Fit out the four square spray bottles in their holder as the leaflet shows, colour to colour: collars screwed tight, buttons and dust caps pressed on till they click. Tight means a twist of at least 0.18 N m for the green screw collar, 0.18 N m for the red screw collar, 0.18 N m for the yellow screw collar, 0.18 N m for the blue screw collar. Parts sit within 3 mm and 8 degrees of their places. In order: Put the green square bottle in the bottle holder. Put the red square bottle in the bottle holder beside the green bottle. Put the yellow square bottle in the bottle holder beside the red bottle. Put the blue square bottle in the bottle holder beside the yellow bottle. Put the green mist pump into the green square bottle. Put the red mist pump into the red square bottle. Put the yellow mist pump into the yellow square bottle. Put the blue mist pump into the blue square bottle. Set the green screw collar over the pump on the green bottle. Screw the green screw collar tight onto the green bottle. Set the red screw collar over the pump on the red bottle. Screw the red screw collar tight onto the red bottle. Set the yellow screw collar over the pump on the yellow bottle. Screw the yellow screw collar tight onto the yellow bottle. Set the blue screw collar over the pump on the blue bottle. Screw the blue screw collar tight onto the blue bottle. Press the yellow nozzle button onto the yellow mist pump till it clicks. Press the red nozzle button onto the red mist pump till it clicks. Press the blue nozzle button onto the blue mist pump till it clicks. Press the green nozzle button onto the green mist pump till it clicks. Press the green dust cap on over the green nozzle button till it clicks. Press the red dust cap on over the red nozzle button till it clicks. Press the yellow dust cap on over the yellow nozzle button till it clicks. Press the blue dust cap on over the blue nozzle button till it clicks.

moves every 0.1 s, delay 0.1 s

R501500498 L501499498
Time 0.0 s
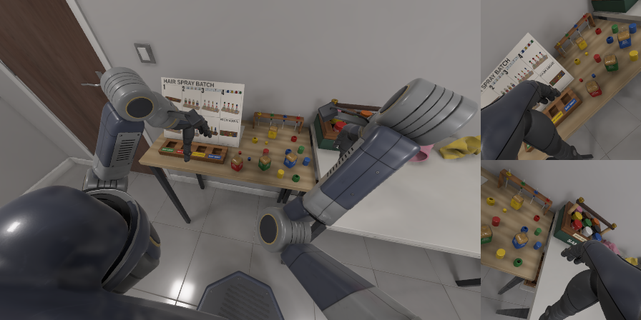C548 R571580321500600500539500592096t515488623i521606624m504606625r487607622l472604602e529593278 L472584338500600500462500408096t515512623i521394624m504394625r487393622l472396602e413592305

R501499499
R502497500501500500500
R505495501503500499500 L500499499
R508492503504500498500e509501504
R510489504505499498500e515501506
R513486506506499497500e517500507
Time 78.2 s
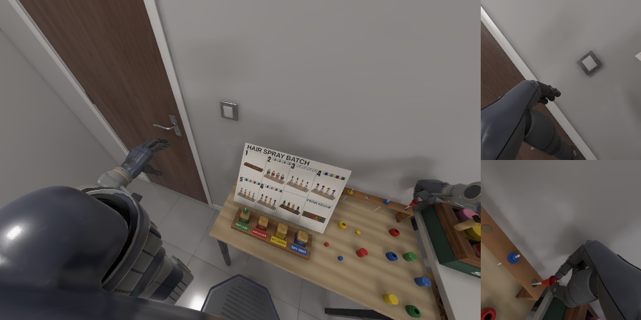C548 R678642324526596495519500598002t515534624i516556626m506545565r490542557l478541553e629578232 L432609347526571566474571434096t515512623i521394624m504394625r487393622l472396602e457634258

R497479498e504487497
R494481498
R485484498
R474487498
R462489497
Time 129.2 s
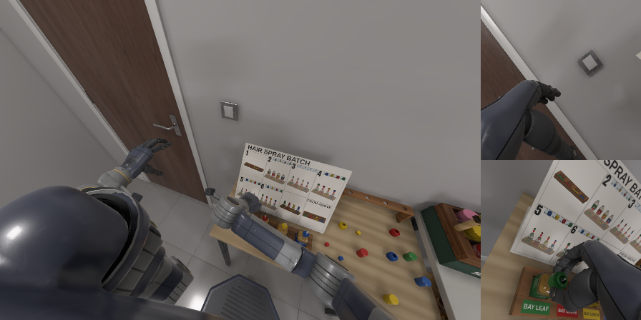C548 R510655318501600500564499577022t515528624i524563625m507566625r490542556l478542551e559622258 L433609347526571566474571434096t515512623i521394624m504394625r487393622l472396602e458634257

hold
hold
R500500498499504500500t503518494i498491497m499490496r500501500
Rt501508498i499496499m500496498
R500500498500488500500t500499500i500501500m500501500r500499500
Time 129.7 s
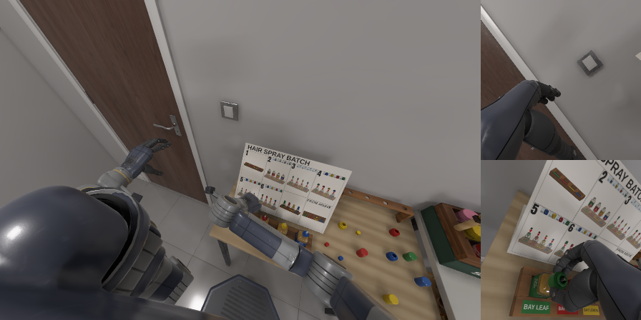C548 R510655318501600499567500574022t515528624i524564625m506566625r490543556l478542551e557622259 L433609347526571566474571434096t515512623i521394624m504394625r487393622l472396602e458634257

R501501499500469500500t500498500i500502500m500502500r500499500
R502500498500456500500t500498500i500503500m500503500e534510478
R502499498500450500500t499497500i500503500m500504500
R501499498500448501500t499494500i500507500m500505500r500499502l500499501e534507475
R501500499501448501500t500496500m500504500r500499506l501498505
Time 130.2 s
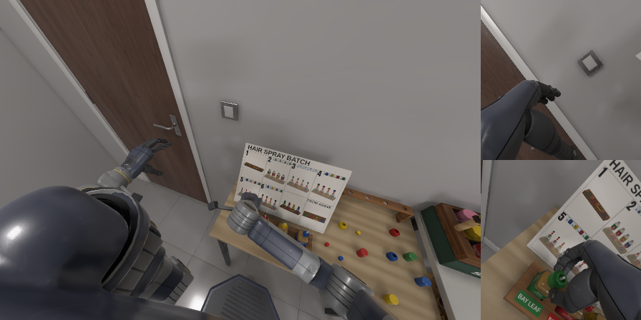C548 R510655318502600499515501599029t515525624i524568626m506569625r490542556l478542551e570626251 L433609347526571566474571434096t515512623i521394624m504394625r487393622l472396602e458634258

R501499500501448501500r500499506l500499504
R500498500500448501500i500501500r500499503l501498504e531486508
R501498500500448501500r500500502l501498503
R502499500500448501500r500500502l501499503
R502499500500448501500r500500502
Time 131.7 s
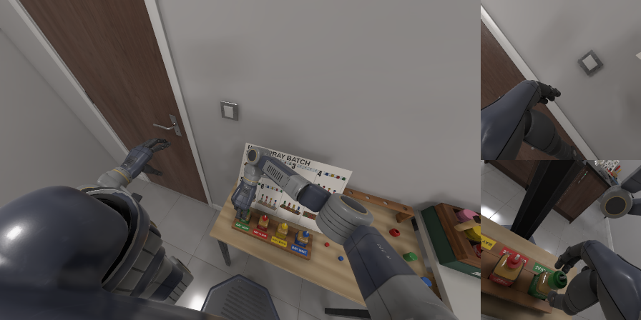C548 R510655318499600500454499411038t515520624i524574626m506573625r490540566l479539559e565592284 L433609346526571566474571434096t515512623i521394624m504394625r487393622l472396602e458634257

hold
hold
R500500499
R499501499
hold
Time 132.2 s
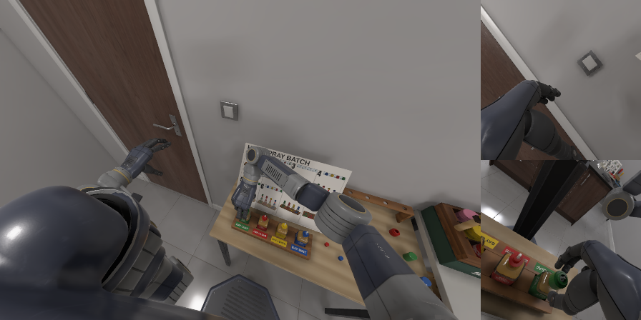C548 R510655318499600500455499411038t515520624i524574626m506573625r490540566l479539559e564592285 L433609347526571566474571434096t515512623i521394624m504394625r487393622l472396602e458634257

hold
hold
R501500499501502500500t500507500i500491500m500492500
R500500499500503500500t500511500i500487500m500488500
R500499498500504500500t500511500i500494499
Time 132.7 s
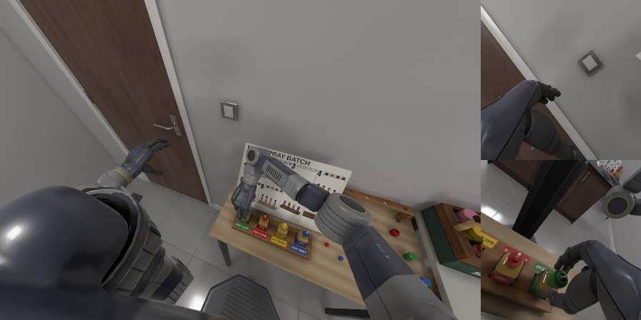C548 R510655319499600501453500412030t515524624i524569626m506569625r490540566l479539559e564593284 L433609347526571566474571434096t515512623i521394624m504394625r487393622l472396602e458634257

R500499498500505500500t500499500i500498499m500499500
R501500498500507500500t501507498i499495498m500497498r500500499l500500499
R501500499500511500500t502515495i498491498m499493496r500500497l500500498
R501500499501527500500t503522493i498489497m499490496l501500497
R501500498501545500500t503520494r500500497e543524475
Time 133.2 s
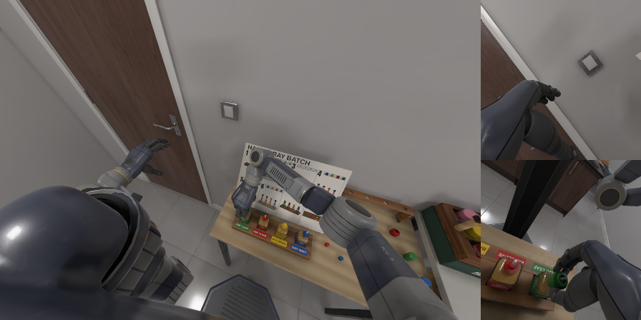C548 R510656318500600500439500421023t515527624i524565625m506565625r490540564l479539558e568595283 L433609347526571566474571434096t515512623i521394624m504394625r487393622l472396602e458634257

R502500498500552501500t503520494i499489497m500490496r500500497l501501497
R501500498500553501500r500500497
R500500498500554500500i498489497r500500497l500500498e528526462
R500500498500553499500r500500497l500500498
R500500498500552500500
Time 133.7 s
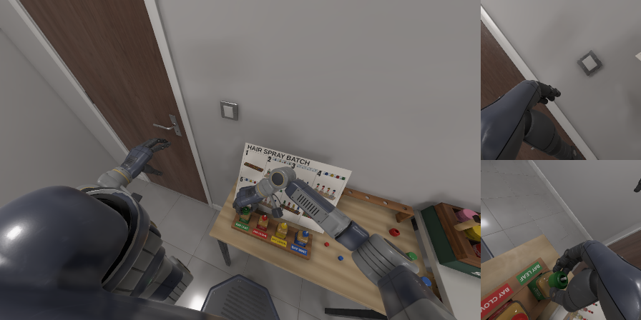C548 R510656318501600501400501508022t515527624i524564625m507565625r490540560l479539554e588609266 L432609347526571566474571434096t515512623i521394624m504394625r487393622l472396602e457634258

R500500499500551500500
R500499499501551500500r500501498l500501499
R500499499501551500500
R500500499500552500500
R500500499500553499500r499501499l500501499
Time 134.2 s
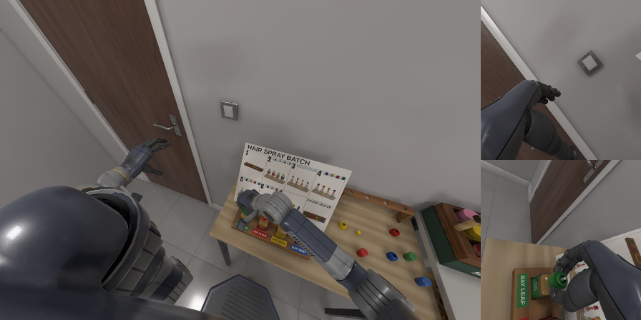C548 R510655318500600500450500586022t515527624i524564625m507565625r491541557l479540552e584622249 L433609347526571566474571434096t515512623i521394624m504394625r487393622l472396602e457634258

R501500499500554499500
R501500499500554499500e466496524
R501500498500554499500
R500500498500553498500
R500500497499536498500
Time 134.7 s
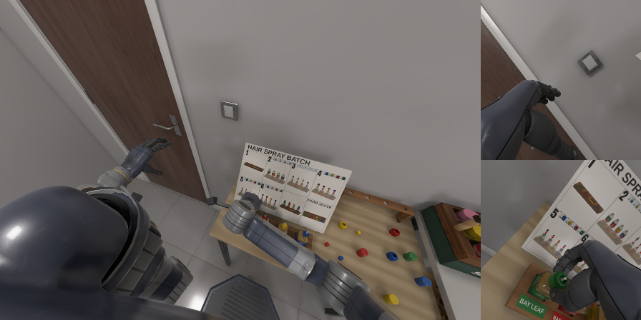C548 R510656318500600500547500588022t515527624i524564625m507565625r490542556l478541551e566624254 L433609347526571566474571434096t515512623i521394624m504394625r487393622l472396602e458634257

R500499497499514499500
Rt503519495i499491498r500501499
R501500498500500500500t503514496i499493498m499493497
Rm499493498
Rt502512497i499494498m499494498
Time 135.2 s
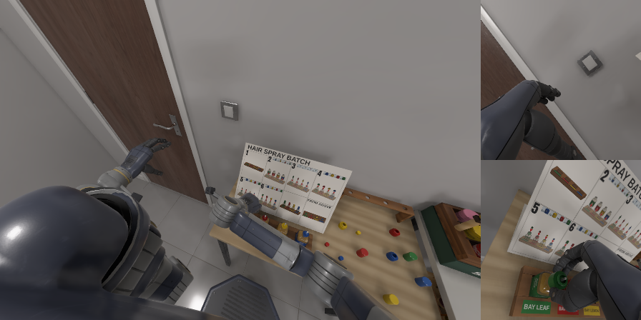C548 R510656318501600500565500576023t515527624i524564626m506565625r490543556l478541551e558622259 L433609347526571566474571434096t515512623i521394624m504394625r487393622l472396602e458634257

R500500498500503500500t500505499i499497499m500497499
R500500498500505500500t500499500i500501500m501500500
R500500499500491500500t500498500i500502500m501502500
R501500499500472500500t500497500i500503500m500503500e524505489
R501500498500459500500t500496500i500503500m500504500
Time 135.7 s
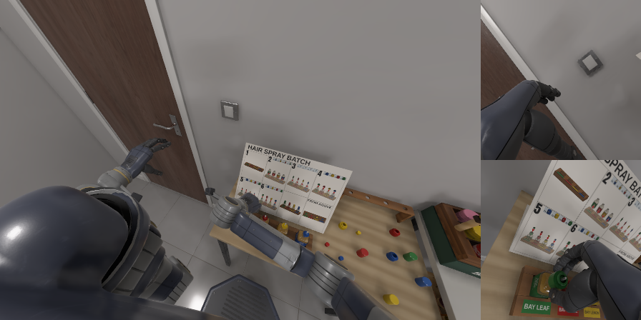C548 R510656318501600499558500581027t515525624i524567626m507567625r490543556l478541551e559622259 L433609347526571566474571434096t515512623i521394624m504394625r487393622l472396602e458634257

R501499499500453500500t500495500i500508500m500505500r500498503l500500502
R500499499500451501500i500506500r500498506l500499503e532507477
R500499499500451501500t500498500i499503500r500499505l501498506
R500499500501451500500r500500503
R500498500501451500500r500500502l500500503e531488503
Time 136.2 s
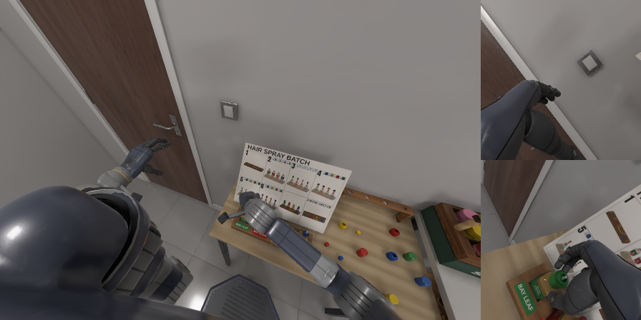C548 R510656318502600500473501596038t515520624i524574626m507573625r490541561l479540556e576626248 L433609347526571566474571434096t515512623i521394624m504394625r487393622l472396602e458634258

R501498500500451501500r500500502l500500502
R503499500499451501500r500500502l500500502
R503499500499451501500r500500502
R502499500500451501500r500500502
R501499500500451501500r500500502
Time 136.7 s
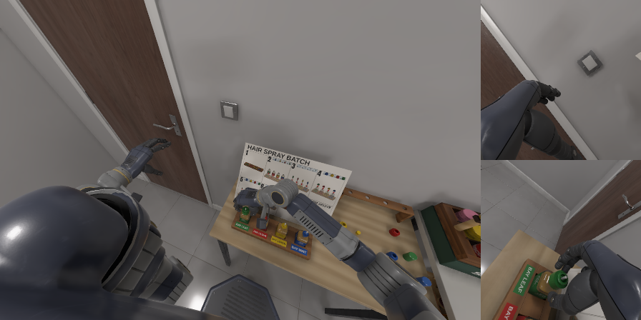C548 R510656318501600501407501536038t515520624i523573626m507573625r490541564l478539559e590615257 L433609347526571566474571434096t515512623i521394624m504394625r487393622l472396602e457634257

R500499499500450500500
R499498499500450500500
R499498499499451501500
R500499499499451501500
R500499499500450500500
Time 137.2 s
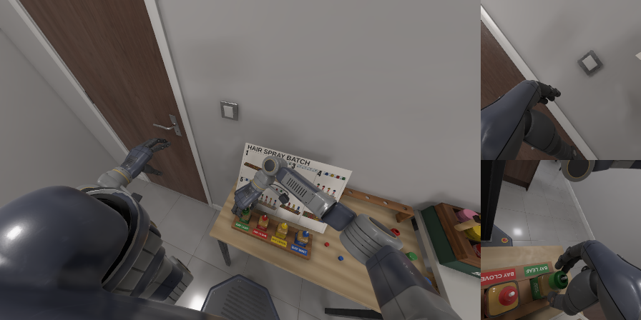C548 R510656318499600500416500446038t515520624i523573626m507573625r490541566l478539559e581602275 L433609347526571566474571434096t515512623i521394624m504394625r487393622l472396602e458634257

R500499499501450500500e451471526
R501499499501452500500
R501498499500468500500
R501498498500488500500
R502500499
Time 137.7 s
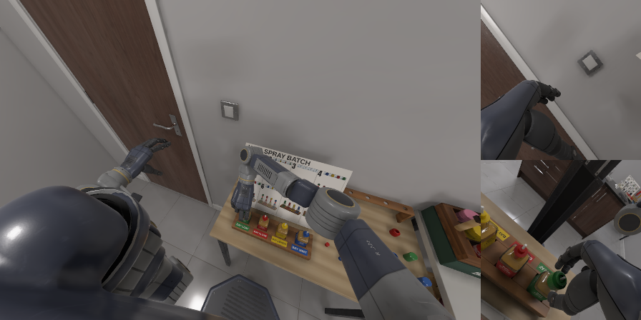C548 R510655318498600500476499403038t515520624i523573626m507573625r490541566l478539559e558589286 L433609346526571566474571434096t515512623i521394624m504394625r487393622l472396602e458634257

hold
hold
R500499499500502500500t500502500i500497500m499497500
R500499499500504500500t500510500i500489500m499489500
R500500498500504500500t500511500i500488500m500489500
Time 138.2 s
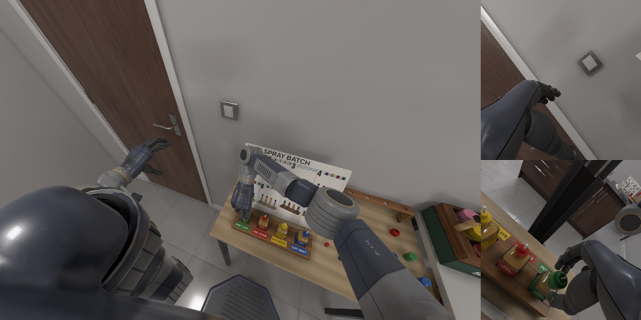C548 R510655318499600500475499403035t515521624i523571626m506571625r490541566l478539559e557589286 L433609347526571566474571434096t515512623i521394624m504394625r487393622l472396602e458634257

R501500498500505500500t500510500i500494500m500495500
R501499499500507500500t501502499i500498499m500498499
R501499499500511500500t502510497i499494498m500494497r500500498l501500499
R501500498501526500500t503518494i498490496m500490495r500500497l501500497
R500500498501542500500t503521494i498489497m499490496r500500497e545520483
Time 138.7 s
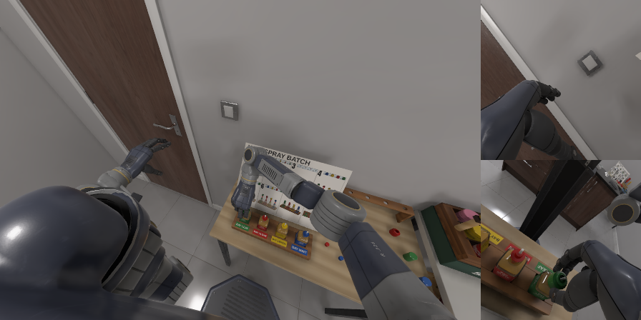C548 R510655318499600500458500409023t514527624i524564626m506565625r490541565l479539558e561591285 L433609347526571566474571434096t515512623i521394624m504394625r487393622l472396602e458634257

R501499498500550500500t503521494i498489497m499489496r500500497l501500498
R501500498500551500500r500500497l500500498
R501500498500551501500l500500498e539526466
R501500498500551500500i499488496r500500497l500500498
R501500498500551500500
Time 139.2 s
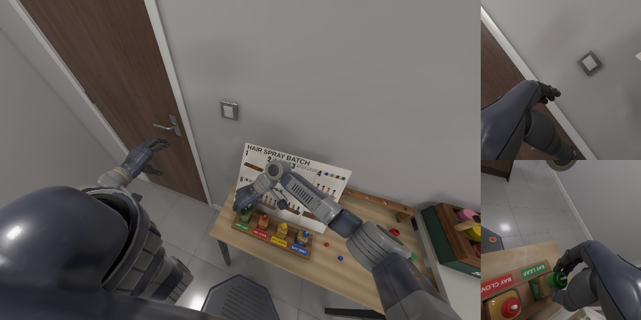C548 R510656318500600501402500480021t514528624i524564626m506564625r490540560l479540555e584604272 L433609347526571566474571434096t515512623i521394624m504394625r487393622l472396602e458634257

R500500498500551500500r500501497l500501498
R500500498500550500500
R499500498501549500500
R499500497500549500500r500501499l500501499
R499500498500550500500
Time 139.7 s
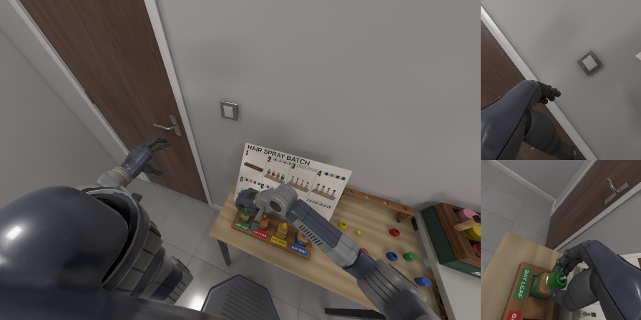C548 R510656318500600501427500568021t514528624i525563625m506564625r490541557l478541552e590617254 L432609347526571566474571434096t515512623i521394624m504394625r487393622l472396602e457634257

R499500498500551499500
R500500498500551499500t504521493r499501499e468509504
R501501499500551499500
R501501499500551498500
R500501498499551498500
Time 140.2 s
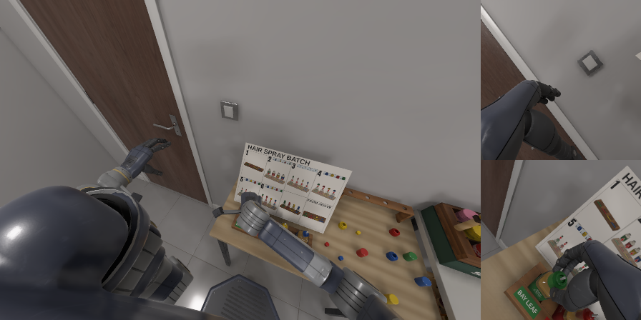C548 R510656318500600500513500599021t514528624i525564625m506564625r490543556l478542551e574625250 L433609347526571566474571434096t515512623i521394624m504394625r487393622l472396602e458634258

R500500497499549499500e462487528
R499500497500532499500
R499500497500512499500
Rt505521493l500500499
hold
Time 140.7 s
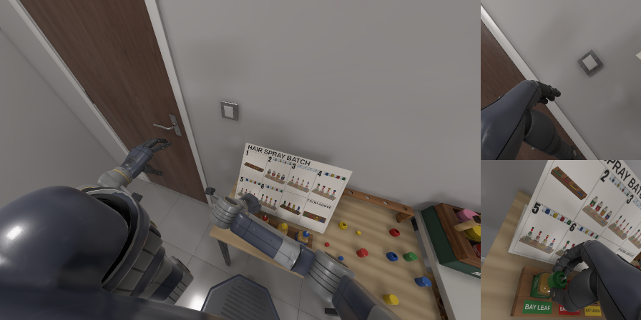C548 R510656318500600500565500576021t514528624i525564625m506564625r490543556l478542551e560621260 L433609347526571566474571434096t515512623i521394624m504394625r487393622l472396602e458634257

hold
hold
R500500499499504500500t502511497i498493498m500494498
Rt500501500i500499500m500499500
R501500499500488500500t500499500i500501500m500501500
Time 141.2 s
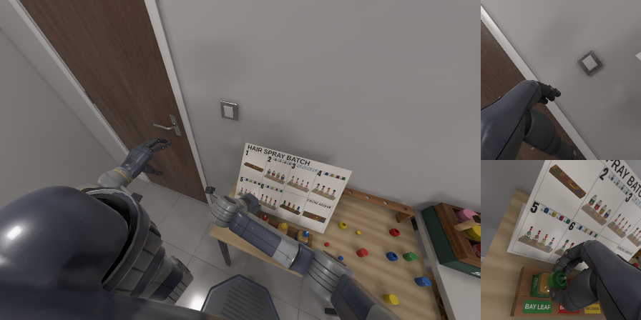C548 R510656318501600499568500574022t515527624i525564625m506564625r490543556l478542551e558621260 L433609347526571566474571434096t515512623i521394624m504394625r487393622l472396602e458634257

R501500499500468500500t500498500i500503500m500503500
R501500498500456500500t500497500i500504500m500504500e534510478
R501500498500451500500t500494500i500508500m500508500r500499502l500499501
R501499499500449500500t500495500i499506500r500499504l501498505e535505477
R501499500501448501500t500497500l501499504
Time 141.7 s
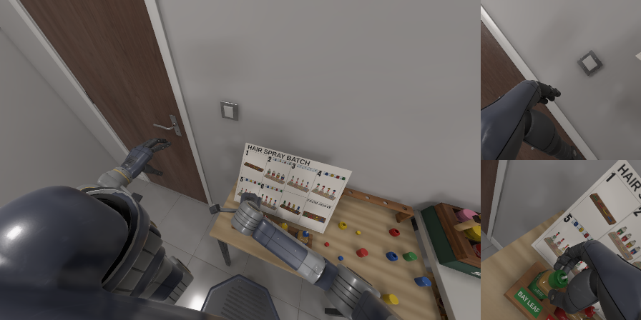C548 R510656318502600499505501600035t515522624i525572626m506571625r490542557l478541551e571625252 L433609347526571566474571434096t515512623i521394624m504394625r487393622l472396602e458634258

R501499499500448501500r500499506l501498504e534492495
R501498499500448500500l501499504
R501499499500449500500r500499505
R502500499500449501500r500500502l500501503
R502500499499449501500r500500502l500500501
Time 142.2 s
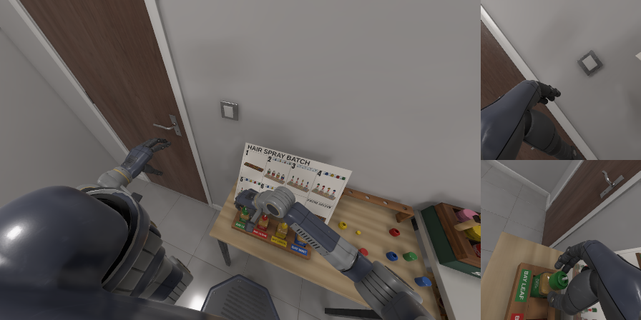C548 R510656318502600501419501559039t515520624i524574626m506574625r490540565l479539558e588619253 L433609347526571566474571434096t515512623i521394624m504394625r487393622l472396602e458634258

R501499500499450501500l500500501
R500498500499450501500
R500498500500449501500
R500498500500448501500
R500498500500448500500
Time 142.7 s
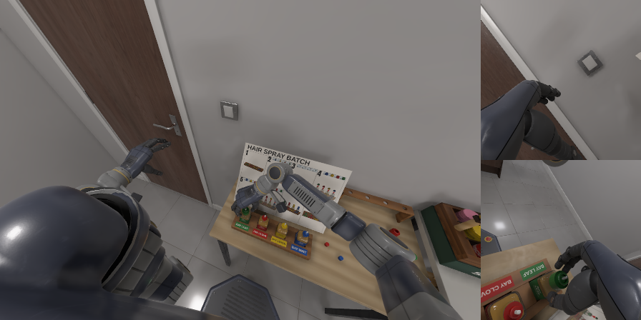C548 R510656318500600501405500468039t515520624i524574626m506574625r490540566l478539559e586605270 L433609347526571566474571434096t515512623i521394624m504394625r487393622l472396602e458634257

R500498499500448500500e454470533
R500498499500451500500
R500498499500468500500
R500499498500488500500
hold
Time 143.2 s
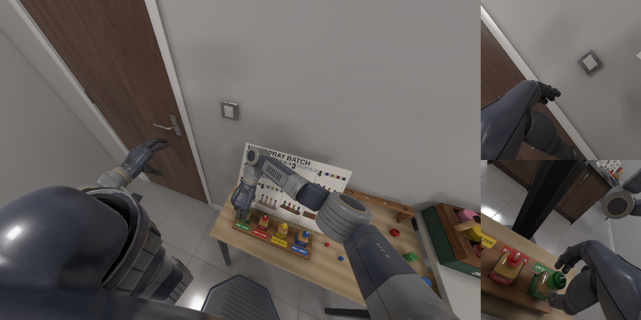C548 R510656318499600500455499411039t515520624i524574626m506574625r490540566l478539559e565592285 L433609346526571566474571434096t515512623i521394624m504394625r487393622l472396602e458634257

hold
hold
hold
R500500499500502500500t500507500i500492500m501493500
R500500499500504500500t500512500i500487500m501488500
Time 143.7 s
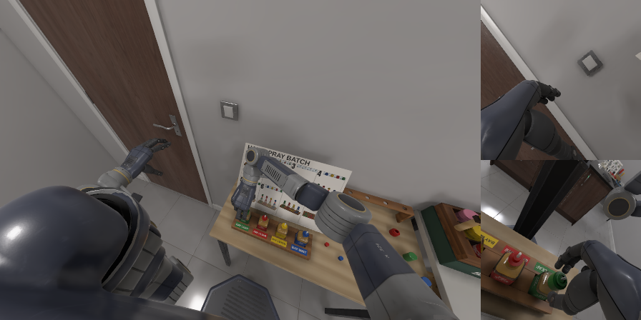C548 R510656318499600500455500411038t515520624i524573626m506574625r490540566l478539559e564592285 L433609347526571566474571434096t515512623i521394624m504394625r487393622l472396602e458634257

R501500498500505500500t500511500i500491500m500489500
R501499498501505500500t500498500m500495500
R501500498501506500500t501507498i499495498m500497498r500500499
R501500499500511500500t502516495i498492497m500494496r500500497l501501498
R501500499500528500500t503524493i498490497m499492496e528512488
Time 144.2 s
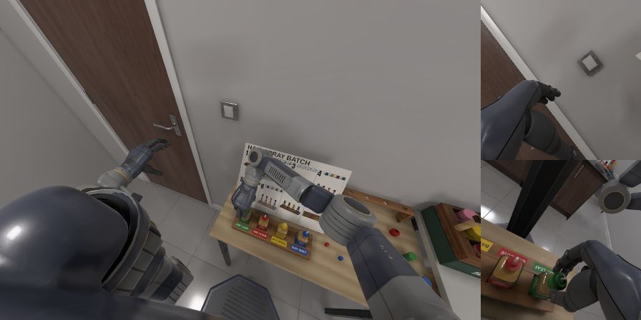C548 R510656318499600501446500416024t514525624i524563625m507565625r490540566l478539559e567593284 L433609347526571566474571434096t515512623i521394624m504394625r487393622l472396602e458634257

R501500499500545500500m499491496r500500497l501501497
R501500498500552500500i498489497m499490497r500500497
R501500498501553500500l500500498e539525464
R501500498501552500500m500490496r500500497l500500498
R500500498500551500500
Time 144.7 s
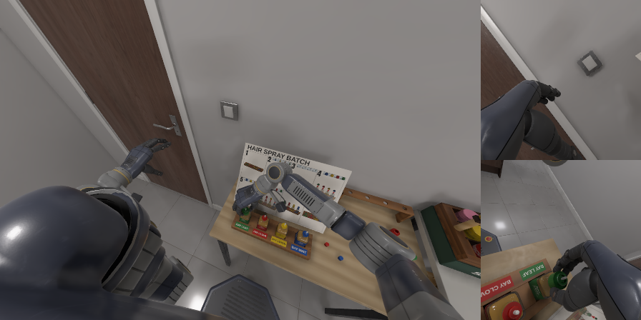C548 R510656318501600501401501487022t514528624i524564626m506565625r490541561l479540555e586604271 L433609347526571566474571434096t515512623i521394624m504394625r487393622l472396602e458634257

R500501499500550500500r500501497l500501498
R500501499500549500500
R501501499500549500500r500501498l500501498
R501501499501550500500
R500500498501552500500r500501498l500501498
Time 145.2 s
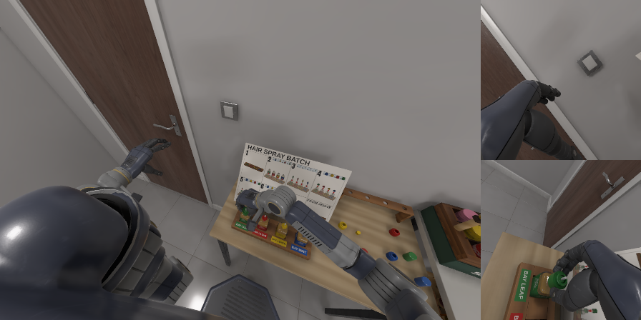C548 R510656318500600500431500572022t514528624i524564626m506565625r490542558l478541552e590617254 L433609347526571566474571434096t515512623i521394624m504394625r487393622l472396602e458634258

R500500498500553499500e466517495
R501500498499554499500
R501500498500554499500e463500520
R501500498500554499500
R501500498500554499500
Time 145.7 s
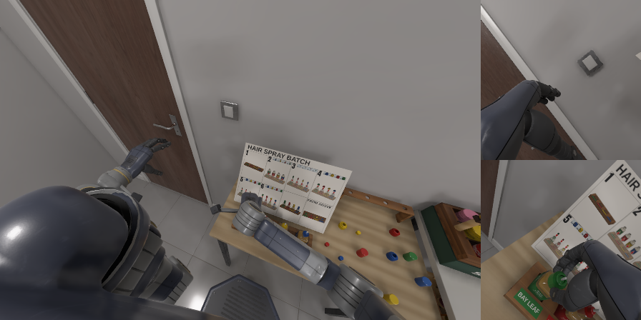C548 R510656318500600500524500597022t514528624i524564626m506565625r490542556l478542551e573624252 L433609347526571566474571434096t515512623i521394624m504394625r487393622l472396602e458634257

R500500497499540499500
R499499497499518499500
hold
hold
hold
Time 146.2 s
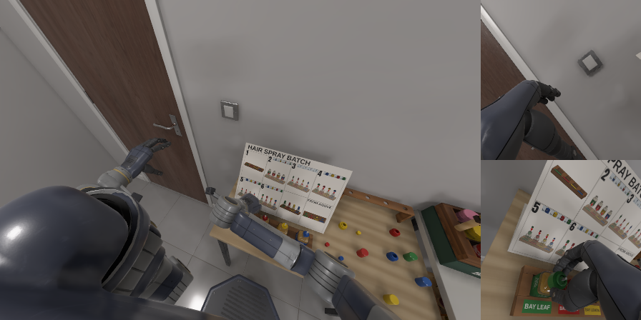C548 R510656317501600499565500576022t514528624i524564626m506565625r490542556l478542551e559621260 L433609347526571566474571434096t515512623i521394624m504394625r487393622l472396602e458634257

hold
R500500498500504500500t502512497i499493498m500495498
Rt500501500i500499500m500499500
R500500499500487500500t500499500i500501500m500501500e511501498
R501501500500468500500t500498500i500503500m500502500
